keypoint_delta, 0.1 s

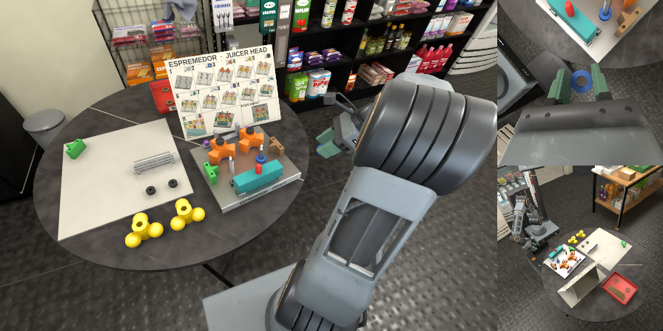R 205 454 470, -61 78 10, 17 0 99, 36. Base. Head -20 49. Camera 665, 0 75 66, 100 0 0

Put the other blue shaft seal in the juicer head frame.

R458502518505499493492499475
